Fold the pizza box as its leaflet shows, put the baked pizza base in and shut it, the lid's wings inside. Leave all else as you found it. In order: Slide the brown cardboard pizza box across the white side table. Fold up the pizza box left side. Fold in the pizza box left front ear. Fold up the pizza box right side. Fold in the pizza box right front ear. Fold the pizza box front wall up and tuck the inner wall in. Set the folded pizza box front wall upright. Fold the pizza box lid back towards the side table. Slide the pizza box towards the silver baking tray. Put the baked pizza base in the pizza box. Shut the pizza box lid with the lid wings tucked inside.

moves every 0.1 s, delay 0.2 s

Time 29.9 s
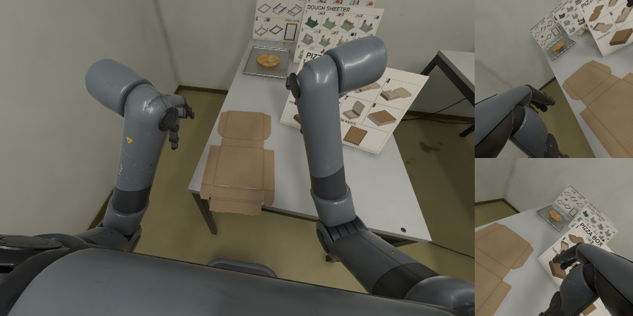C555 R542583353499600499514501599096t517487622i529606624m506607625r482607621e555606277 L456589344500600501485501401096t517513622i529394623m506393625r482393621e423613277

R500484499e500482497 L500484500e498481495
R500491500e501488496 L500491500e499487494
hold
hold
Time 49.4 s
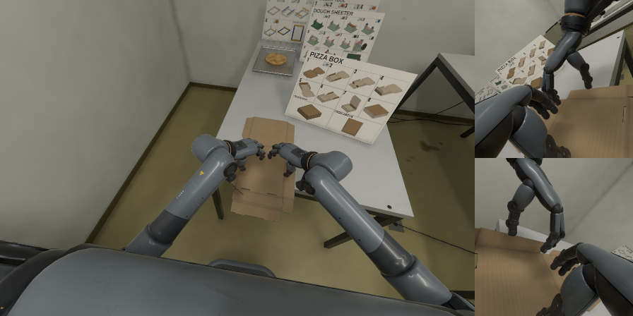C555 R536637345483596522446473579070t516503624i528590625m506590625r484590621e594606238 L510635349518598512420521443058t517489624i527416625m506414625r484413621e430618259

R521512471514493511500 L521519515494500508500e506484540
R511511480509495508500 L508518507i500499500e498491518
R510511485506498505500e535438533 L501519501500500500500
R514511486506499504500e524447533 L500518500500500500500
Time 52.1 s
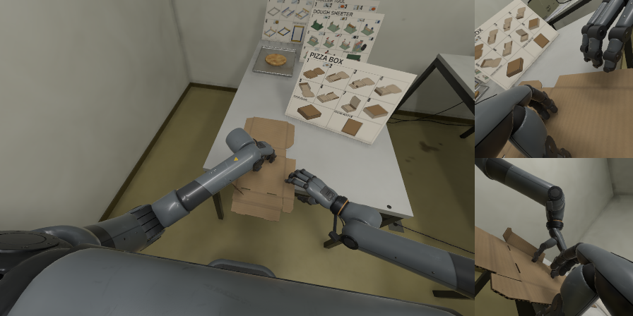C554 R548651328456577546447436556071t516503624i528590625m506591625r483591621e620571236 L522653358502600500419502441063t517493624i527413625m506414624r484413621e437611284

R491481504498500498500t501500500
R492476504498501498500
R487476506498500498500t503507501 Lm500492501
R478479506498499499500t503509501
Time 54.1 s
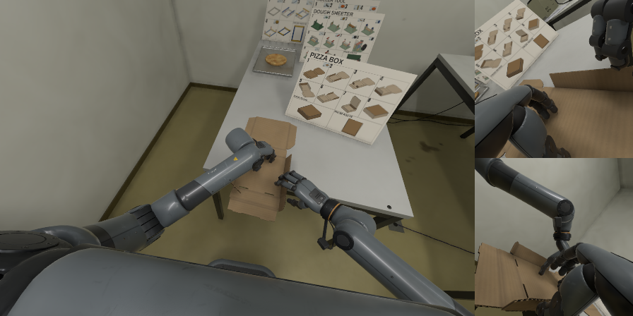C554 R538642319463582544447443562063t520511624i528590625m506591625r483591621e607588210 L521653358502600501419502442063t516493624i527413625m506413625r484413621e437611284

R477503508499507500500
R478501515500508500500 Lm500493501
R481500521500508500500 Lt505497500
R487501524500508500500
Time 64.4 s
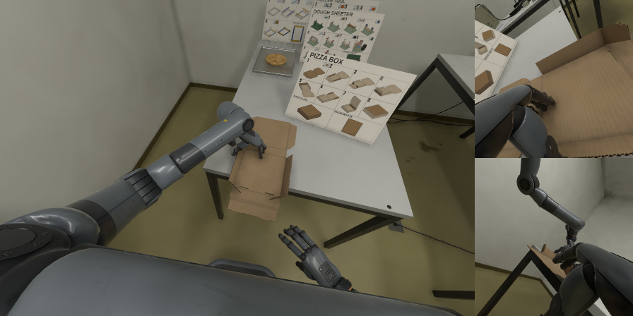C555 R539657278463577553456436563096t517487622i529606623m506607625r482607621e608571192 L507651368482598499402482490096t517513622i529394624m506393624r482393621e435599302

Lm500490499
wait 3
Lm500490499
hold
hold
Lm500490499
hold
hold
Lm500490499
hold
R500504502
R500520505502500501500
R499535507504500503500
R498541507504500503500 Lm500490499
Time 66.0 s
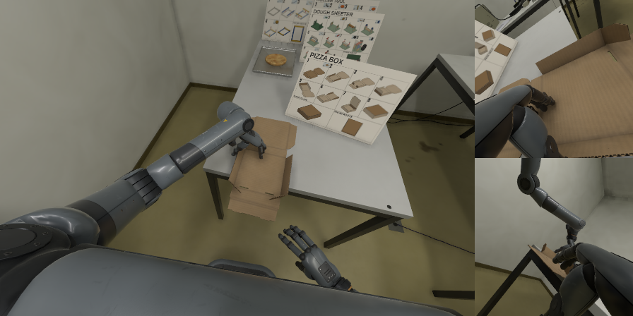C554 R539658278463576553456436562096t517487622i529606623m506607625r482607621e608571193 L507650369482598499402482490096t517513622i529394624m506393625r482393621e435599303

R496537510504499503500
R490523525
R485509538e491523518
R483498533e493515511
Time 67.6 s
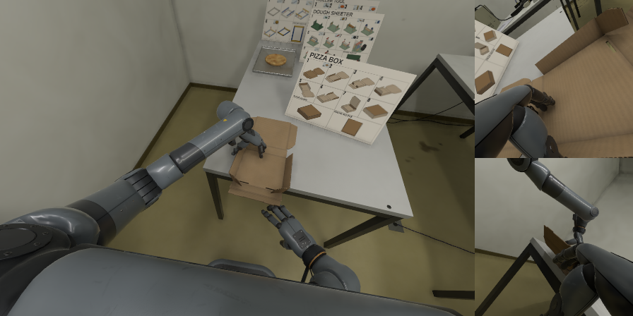C554 R527651295475587542456451575096t517487622i529606623m506607624r482605622e573590177 L507650369482598500402483489096t517513622i529394623m506392624r482393621e435599303

R497486509491503495500r500503499
R498492507494501497500m500500501r500503499
Lt500499500m500492499
R500500503499500500500
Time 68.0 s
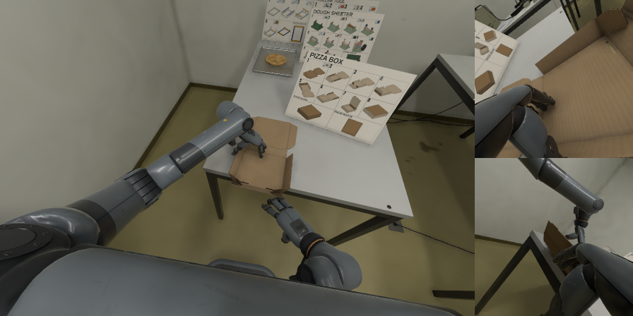C554 R527645297484594531457465583096t517487622i529606623m506608624r482606621e551594176 L507650369483598500402483489096t517513621i529394623m506392624r482393621e435599303

Rm500499500
hold
hold
Rr500503499 L500511498498500505500m500493499
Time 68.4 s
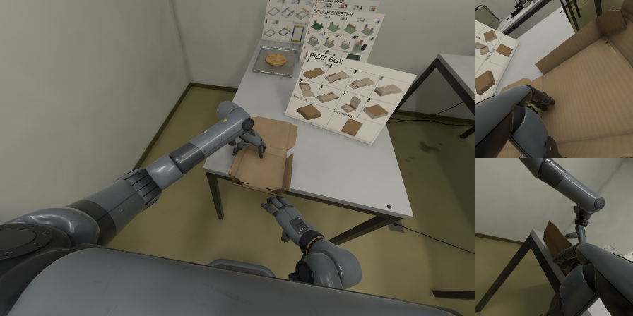C554 R526645297484594530457466584096t517487622i529606623m506607625r482607621e549595176 L507650369483598500402483489096t517512622i529394623m506392624r482393621e435599303

hold
hold
hold
Lm500493500
hold
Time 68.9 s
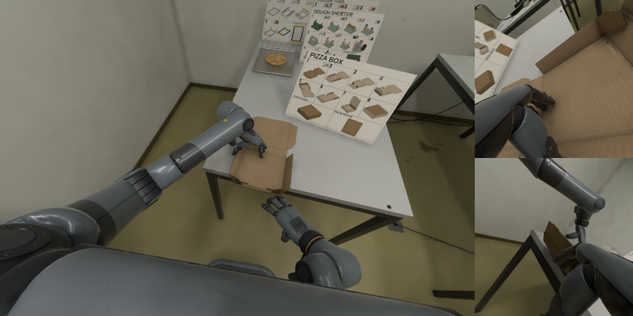C554 R526645297484594530457466584096t517487622i529606623m506607625r482607621e549595176 L507650369482598500402482489096t517513621i529394624m506392625r482393621e435599303

hold
Lm500494500
hold
Li500499500
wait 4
Rr500502498
hold
Li500498499
Rr500503499
hold
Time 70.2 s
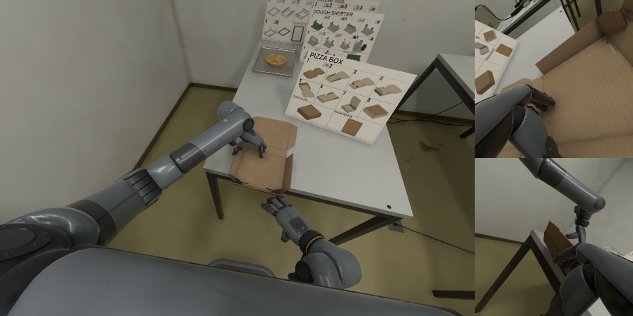C554 R526645297484594530457466584096t517487622i529606623m506607625r482607620e549595176 L507650369482598500402482489096t517513621i529395624m506393625r482393621e435599303

hold
Rr500502500e521501501 Lt501499500i500497499
Re543501503
R501501502e549500507 Li500497499
Re547498510 Lt500500501m500495500
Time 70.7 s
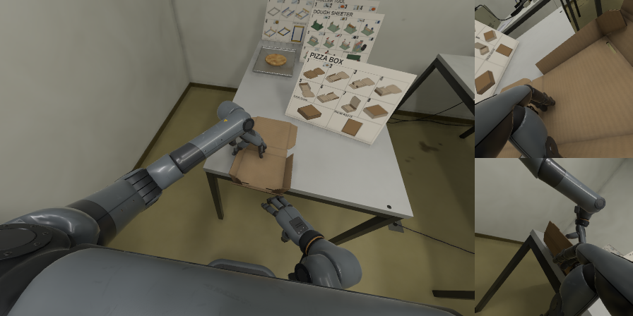C554 R526645297485594530457467584096t517487622i529606623m506607625r482608620e552595176 L507650369482598500402483489096t517512621i529394624m506392625r482393621e435599303

Rr500501500e544496512 Lt499501500
Re541496514 Lt500500501
Re538495515 Lt499500500
Re535494517
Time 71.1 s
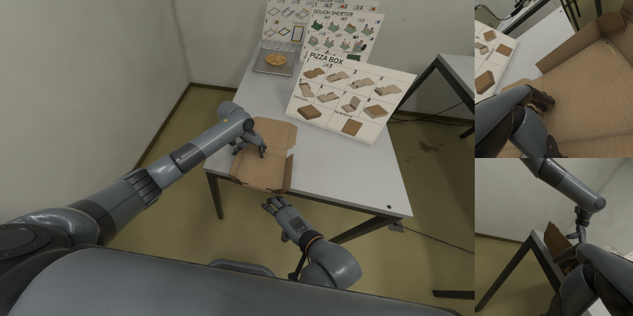C554 R526645297485594530457467584096t517487622i529606623m506607625r482607621e572594180 L507650369482598500402482489096t517513622i529393623m506392624r482393621e435599303

Re534493519
Re533492520 Lt500499500i500501500
Re532491523
Re531490525 Lt501499500
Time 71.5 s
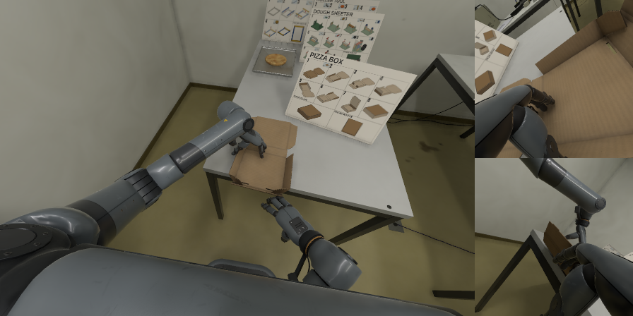C554 R526645297485594530456466584096t517487622i529606623m506607625r482607621e588592187 L507650369482598500402482489096t516514621i529393623m506392625r482393621e435598303

Re530489527
Re529487530 Li500501501
Re529486533
Re527485535
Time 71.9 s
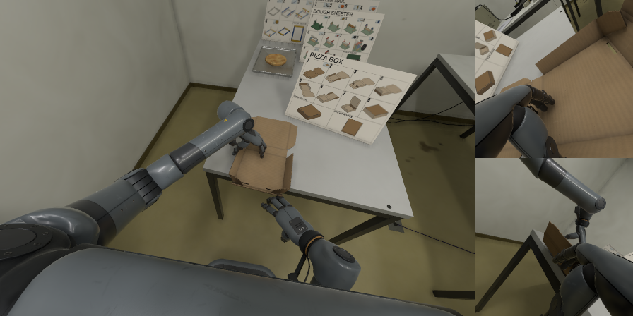C554 R526645297485594530456466584096t517487622i529606623m506607625r482607621e601587197 L507650369482598500402482489096t517513621i529393623m506393625r482393621e435599303

Re525483538
Re522482539 Lm500495499
Rr500502499e514487529
L498511498
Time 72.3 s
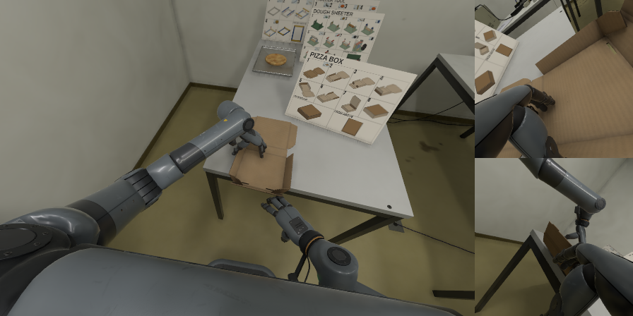C555 R526645297485594530456466583096t517487622i529606623m506607625r482607621e613581212 L507650369482598500402482489096t517513621i529394623m506393625r482393621e435599302

Lm500496500
hold
Lm500496501
Li500502500
hold
Lm500496501
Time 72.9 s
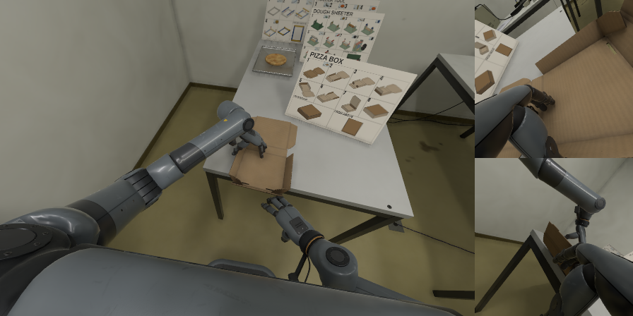C555 R526645297484594530457466584096t517487622i529606623m506607625r482607621e616577219 L507650369482598500402482489096t517513621i529393623m506392624r482393621e435598303

Li500503501
Li500504502m500496501
R499500504500502500500t500511502i499491502m500496500r500496500 Li500504502
R496497508501505500500t500517502i499485502m500490500r501490500 Li500503500
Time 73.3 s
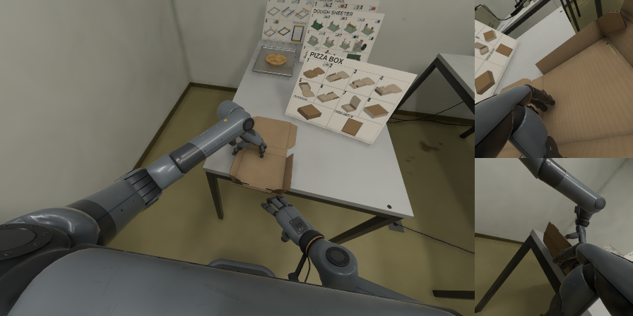C555 R526645297484594530457466584096t517487622i529606623m506607625r482607621e616577219 L507650369482598500402482489096t517513621i529394623m506393625r482393621e435598303

R492495512502509501500t500517501i499485501m500488500r501489500 L498511497498498504500i500502500m500496500
R490496514503513502500t500512500i499489500m500488500r501489499 L498512494498492504500
R489496516504515501500t500511500i499490500m500488500r501490499 L497512492497487504500
R489494518504516500500t500513500i499489500m500488500r501489500e475533502 L498511491497484505500i500503501
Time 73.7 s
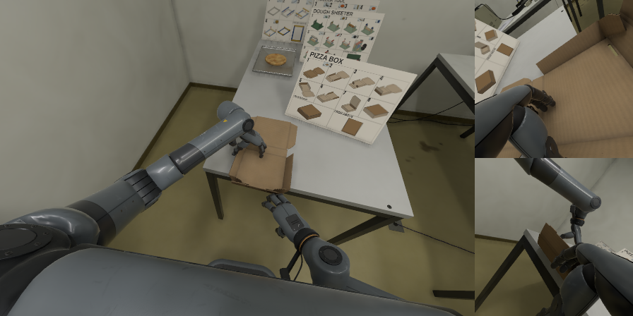C555 R524643300486593533466464587073t517504624i528591625m506596625r483594622e614582219 L507650368483598500402483487096t517513621i529397624m506393625r482393621e434599302

R489492520502515500500t500509500i499489500m500488500r501488500 L499511491497484505500i500504501
R491493522501515500500i499490500m500488500r501490500 L500511491497485504500t501500500i500500501m500501501
R492493523500514500500t500502500i500495500m500493500 L500511492497486504500i500496499
R493492523499514500500t500502500i500497500m500495500 L499510493497488504500i501495499m500504502
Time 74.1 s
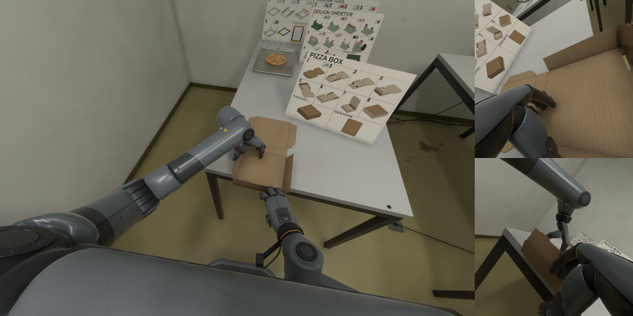C554 R519641308494592540487460591047t517516624i526578625m506582625r485577621e603596220 L507650365483598495408483466096t516513621i528400625m506388624r482393621e433602298

R495493519498511500500t500503500m500497500 L499509495497491504500t502499500i500497499m500505502
R497497511498506500500t500499500i500498500m500499500 L498509497497495504500t502498501m500507502
Rt500505499i500496499m500499500 Lt502497501m500508502
Rt500502500i500499500 L497509498t503496502m500509503
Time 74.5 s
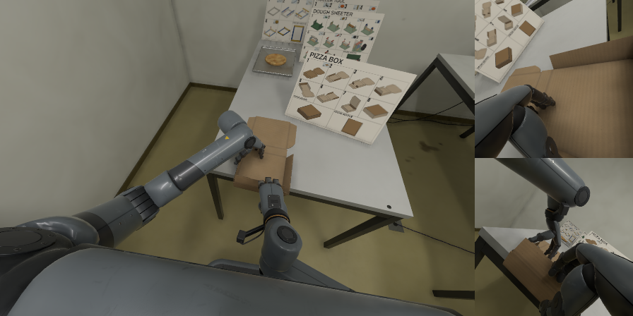C555 R517637316501592539504461592039t517518624i526574625m506573624r485574621e590608224 L508651363485598492414483453096t516512621i529395624m506387623r482393621e433605294

Ri500501500 Lm500510503
Rm500501500 Lt503496501m500511503
Ri500501500 Lm500513503
Lt502496500m500514503
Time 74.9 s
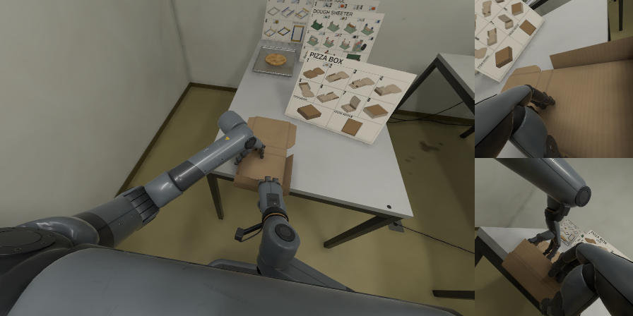C555 R517637316502592539505461592036t517520624i526573625m506573624r485574621e589609224 L508650363484598492414482452096t517512622i529394623m506387623r482393621e433605294

Rm500501501 Lt502498500m500515503
Rm500501501 Lt501497501m500516503
Lm500517503
Lm500517503
Rm500501500
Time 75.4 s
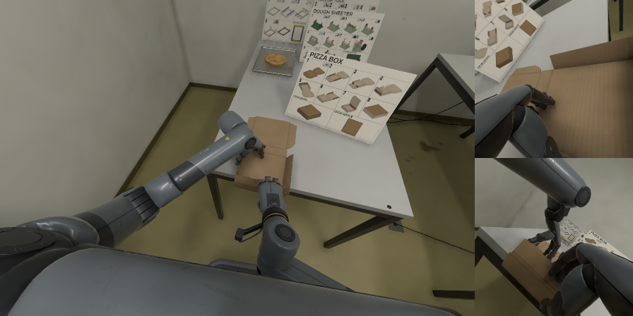C555 R517637316502592539505461592037t517520624i526573625m506573625r485574621e589609224 L508651363484598492414483452096t518510622i529394623m506389623r482393621e433605293

Lm500513503
hold
Lt501498500
hold
Lm500511503
Lt500499500
hold
Lm500510502
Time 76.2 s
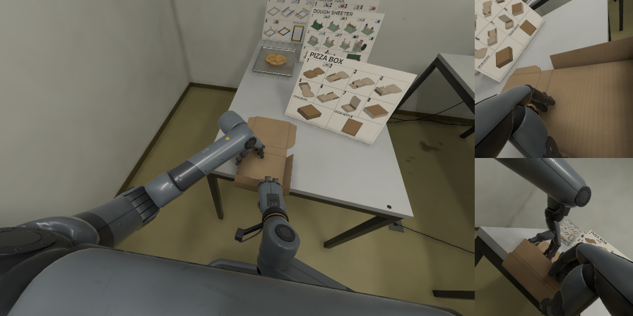C555 R517637316502592539505461592037t517520624i526573625m506574625r485574621e589609224 L508650363485599493414483452096t518509622i529394623m506395625r482393621e433605294

Lm500509502
hold
hold
Lm500508501
hold
Lm500507501
hold
Lm500507502
hold
Rm500500499
Rm500500499 Lm500507502
Rm500501500 Lm500506502
Rm500500501
hold
Rm500500501
Lt501499500m500506502
Lm500505502
hold
Rm500501500
hold
hold
Lm500504502
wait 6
Lm500503502
hold
hold
hold
hold
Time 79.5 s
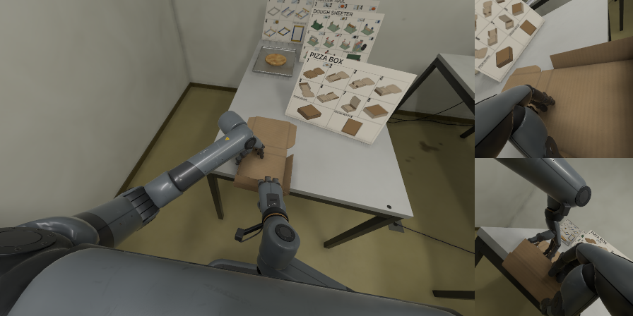C555 R517637316502592539505461592037t517520624i526573625m506573625r485574621e589609224 L508650363484598492414483452096t517509622i529394623m506394625r482393621e433605294

hold
Rm500500499
hold
Lm500502502
hold
Rm500501501 Lm500502501
hold
hold
Rm500501501 Lm500502501
hold
hold
Rm500501500
hold
Lm500502501
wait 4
Lm500501502
hold
hold
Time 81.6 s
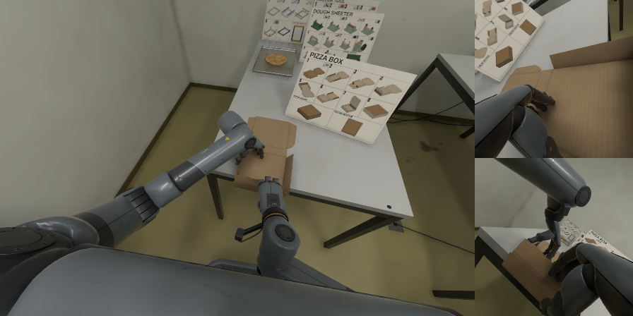C555 R517637316502592539505461592037t517520624i526573625m506574625r485574621e589609224 L508650363484598492414482452096t517509622i529394623m506393625r482393621e433605294

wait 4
R500499512500504500500
R500498522500508500500e483511517
R501502524500510500500
R501507521501510499500
R502512516502508499500 Lm500501501
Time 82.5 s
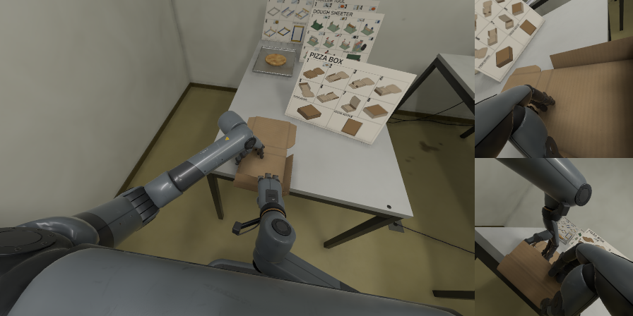C554 R517637322505592539512461591036t517520624i526573625m506572624r485574621e583612229 L508650363484598492414483452096t517509622i529394623m506393625r482393621e433605294

R502516513502507500500
R502516511498504500500i500503500m500503500
R503515510494501501500
R503513508493500502500i500503501
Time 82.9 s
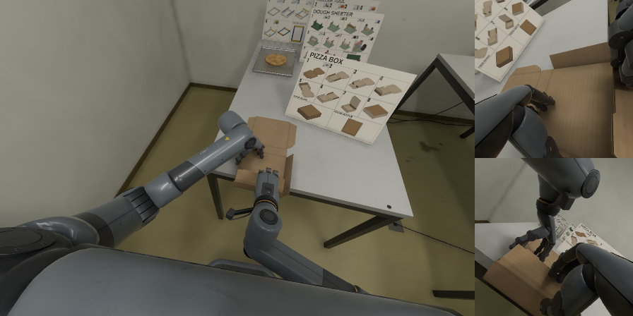C554 R517640327509591541521458588036t517520624i526571624m506573624r485574621e579614231 L508650363484598492414482452096t518509622i529394623m506392625r482393621e433605294

R502512506494500501500i500505501m500502501 Lm500502501
R502510504m500501501
R502509503i501507501m500499500
R502507503498500500500i501506501m500498500
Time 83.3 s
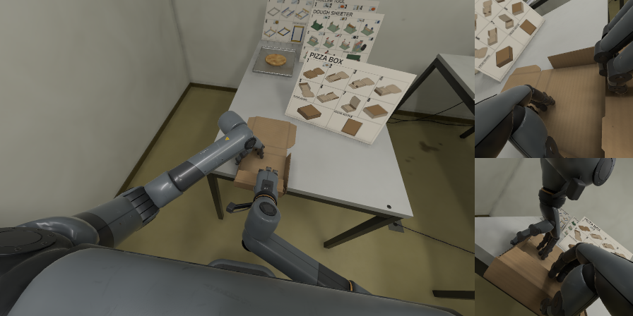C554 R518644330508593535523464591036t517520624i526570624m506575624r485574621e577615233 L508650363484598492414482452096t518509622i529394623m506392624r482393621e433605294

Ri500500501
R501506501i500498500
Ri500497500m500499502
hold
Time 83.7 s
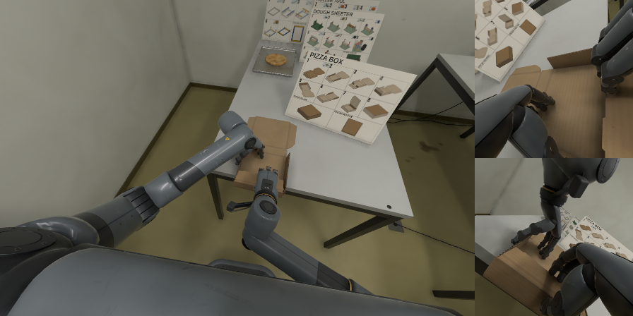C554 R518644330509594534523465591038t517520624i526576625m506574623r485574621e577615234 L508650363484598492414482452096t518509622i529394623m506392624r482393621e433605294

Ri500498500 Lm500503501
Lm500503502
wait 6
Rm500499502
hold
hold
hold
Rm500500501
hold
hold
hold
Lm500504501
hold
hold
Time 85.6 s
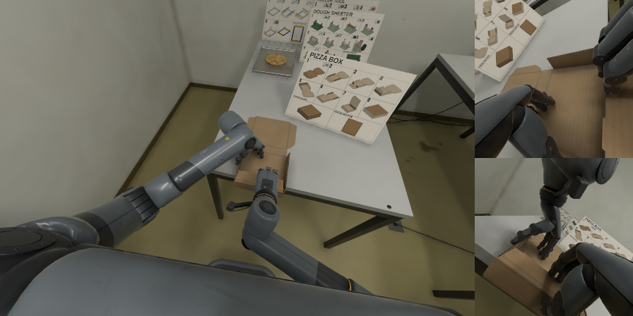C554 R518644330509593534523464591036t517520624i526573625m506573625r485574621e577615234 L508650363484598492414482452096t518509622i529394623m506393624r482393621e433605294

Lt500499500
Rm500501500
hold
L498509499497499503500
Rm500500501 Lm500504502
hold
hold
Ri500500499
hold
hold
hold
Ri500500501 Lm500504502
hold
Rm500500502
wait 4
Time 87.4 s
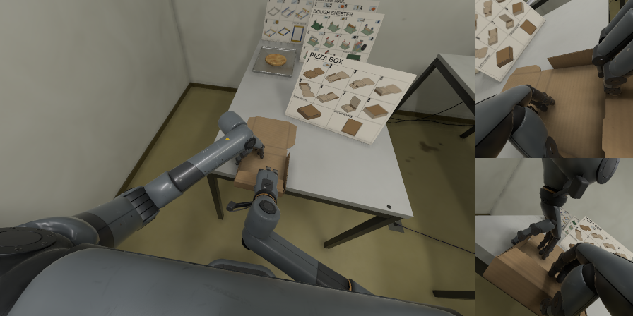C554 R518644330509594534523465591037t517520624i526573625m506573625r485574621e577615234 L508650363484598492414483452096t517508622i529394623m506393625r482393621e433605294

hold
Lt501500501
hold
Rm500500501
Lt501499500
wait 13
R501510500496500501500
R501512499495500502500
R501512499495500501500
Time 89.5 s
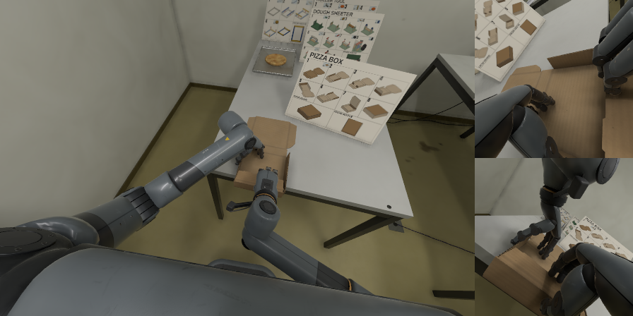C554 R518644330509594534523465591037t517520624i526573625m506573625r485574621e577615234 L508650363484598492414483452096t517509622i529394623m506393625r482393621e433605294

hold
R502511500497500501500
Ri500500499
Rm500497500
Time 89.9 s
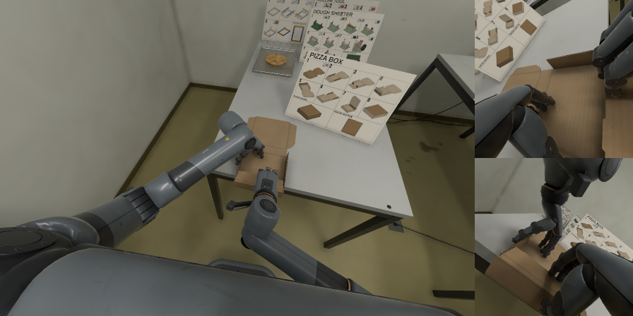C554 R518644330508594532523467592038t517520624i526574625m506575625r485574621e576615234 L508650363484598492414483452096t517509622i529394623m506393625r482393621e433605294

hold
hold
Rm500496501
Ri500500501
Rm500495501
hold
Rm500495501
hold
Rm500494501 Lm500505501
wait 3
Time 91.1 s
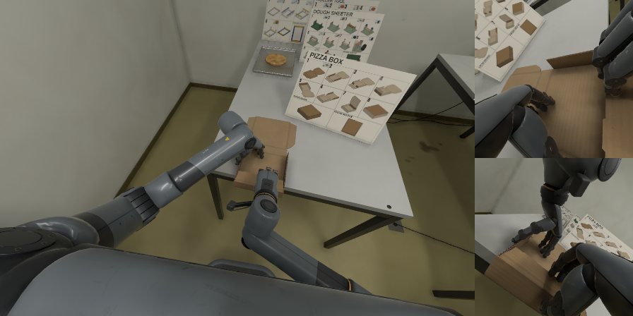C554 R518644330508594532523467591037t517520624i526573625m506575625r485574621e576615233 L508650363484598492414483452096t517509622i529394623m506393624r482393621e433605294

hold
Rm500494500
hold
R501507499500500500500
R501500499504500499500m500493500
R501494499506500498500e506497499 Lt501499500
R501490498506500498500e506497499 Lm500504502
R500492498505500499500m500499500e504498498
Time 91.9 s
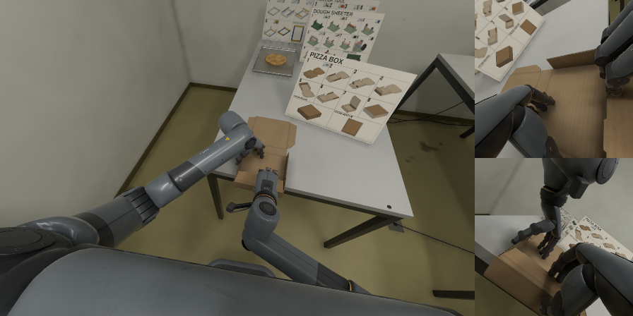C555 R518644330509593536523463590036t517520624i526573625m506572625r485574621e577615233 L508650362484598492414482452096t518509622i529394623m506393624r482393621e433605293

R500497499m500501500
Rm500503500 Lm500504503
Rm500504500
Rm500505500
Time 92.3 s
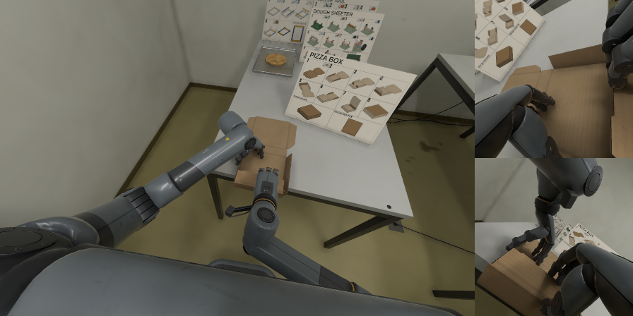C555 R518640329511590543522456587034t517520624i526573625m506567625r485574621e578614232 L508651363484598492414483452096t518509622i529394623m506393624r482393621e433605293

Rm500505501
Rm500505501 Lm500503501
R501502502
Rm500504501
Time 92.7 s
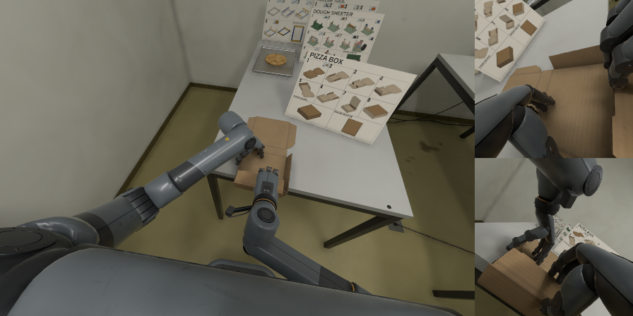C555 R518640329511590542522456587036t517520624i526573625m506571624r485574621e578614232 L508650363485599493414483452096t518509622i529394623m506394625r482393621e433606293

hold
hold
Ri500499499
hold
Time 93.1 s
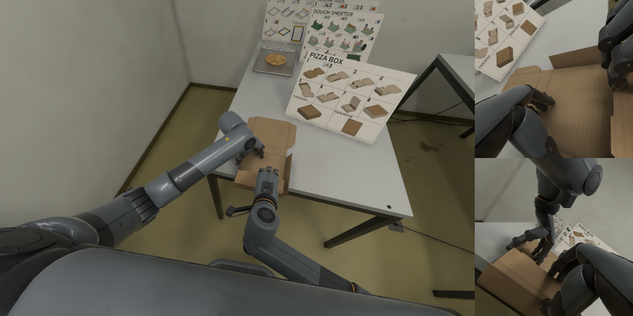C555 R518640329511590542522456587037t517520624i526574625m506573625r485574621e578614232 L508651363485599493414483452096t518509622i529394623m506393625r482393621e433606293

hold
hold
Lm500502501
hold
hold
hold
hold
Rm500501500
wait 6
Lm500502501
Rm500500501
R500503502498500500500
R501509504495500501500
R501514505492500502500
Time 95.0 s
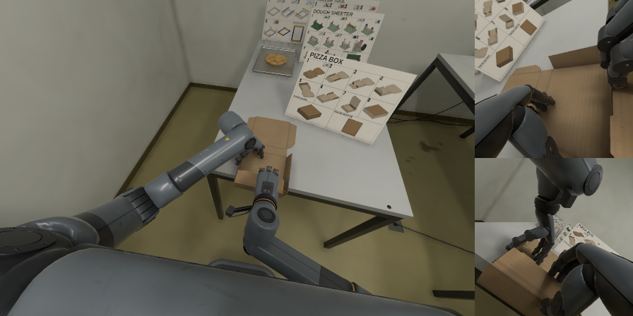C555 R518640329511590542522456587037t517520624i526573624m506574624r485574621e578614232 L508651363484598492414483452096t518509622i529394623m506393624r482393621e433605293

R501516503492500503500
R500515501493500502500m500497499 Lm500502502
R500511500495500501500m500495499
Rm500494499 Lt500499501
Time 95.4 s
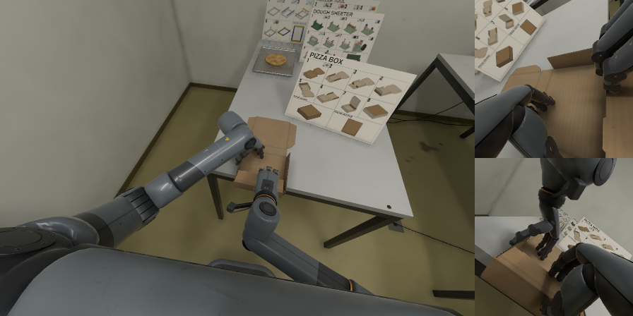C555 R518644330509593535523464590038t517520624i526573624m506577626r485574621e577615233 L508651363484598492414483452096t518509622i529394623m506393624r482393621e433605293

Ri500500501m500493499
Rm500492498
Rm500491498
Rm500491498
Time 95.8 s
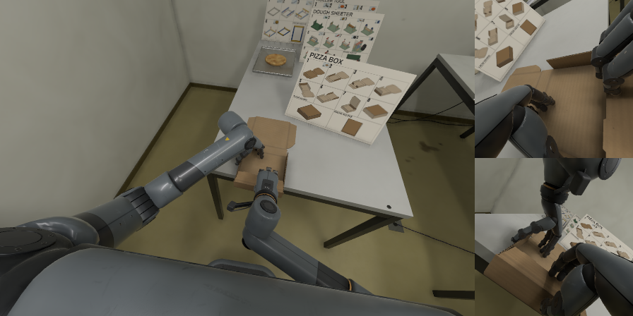C554 R518645330508594533523466591039t517520624i526573624m506578625r485574621e577615233 L508651363484598492414483452096t517509622i529394623m506393625r482393621e433606294

Rm500492499 Lt501499500
Rm500492499
Rm500491498
Ri500501500
hold
Rm500491499
R500507500
Rm500491499
Rm500491499
hold
Rm500490499
hold
Lm500502501
hold
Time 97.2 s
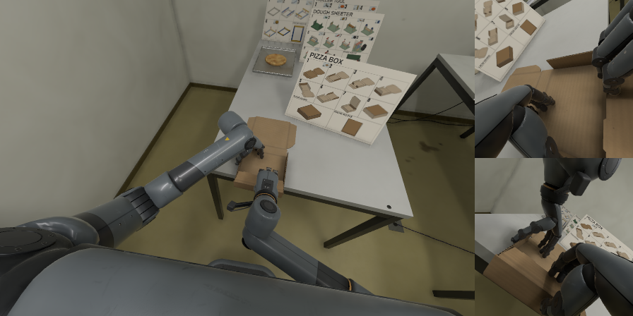C554 R518645330509594533523466591037t517520624i526574625m506574625r485574621e577615234 L508651363484598492414483452096t517509622i529394623m506393625r482393621e433606293

Rm500491498
hold
Lm500501501
hold
Rm500491498
hold
hold
Lt501499500
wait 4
R500503498501500500500
R499499497503500499500
R499495498504500499500
R500493499504500500500m500496499
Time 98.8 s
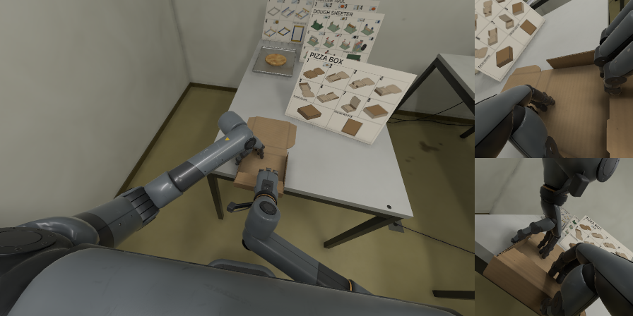C555 R518644329509593535523464590036t517519624i526574625m506571624r485574621e577615233 L508651362484598492414483452096t517509622i529394623m506393624r482393621e433605293

R500496500502500500500m500499500
Rt500502500m500501501
R500504502498500500500t500502500m500503501
R501508503496500501500t500502500m500504501
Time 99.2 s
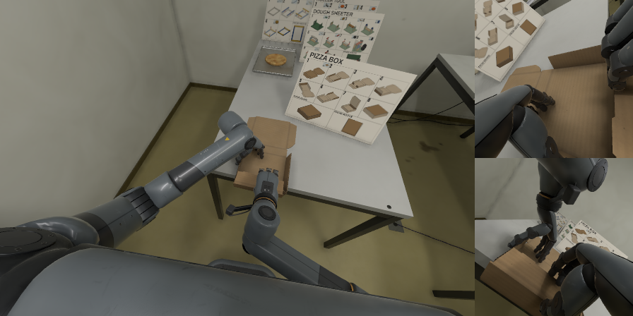C555 R518642329510591539523459589034t517519624i526574625m506566623r485574621e577615232 L508651363484598492414483452096t517509622i529394623m506393624r482393621e433605293

R501510503495500502500t500502500i500499500m500505501
R500511502494500502500m500504501
R500511502494500501500t500500499m500502501
R500511502495500501500t500499500e501500504
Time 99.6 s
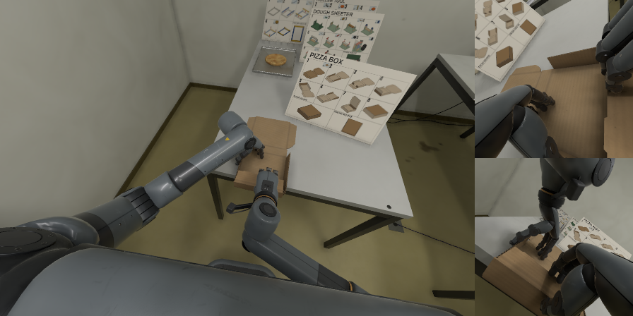C555 R518644329509593535523464590036t517521624i526574625m506573624r485574621e577615232 L508651363484598492414483452096t517509622i529394623m506393624r482393621e433605293

Re502500503
R500508501497499501500 Lm500502502
hold
Rm500499502
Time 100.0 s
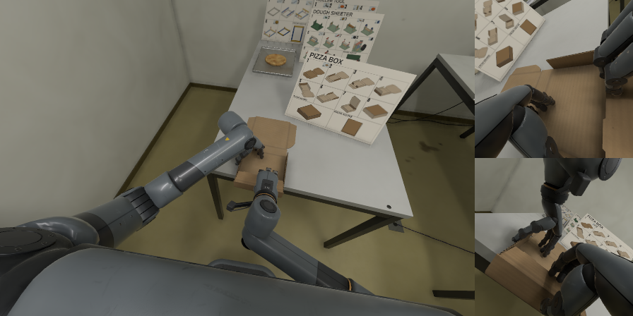C554 R518645330508595532523467592037t517520624i526574625m506574624r485574621e576615234 L508651363484598492414483452096t517509622i529394623m506393624r482393621e433605294

hold
hold
R500508501498500501500
hold
hold
hold
Rm500498502 Lm500502501
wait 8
Rm500498501
Lm500502501
hold
hold
hold
hold
hold
hold
Rm500498500
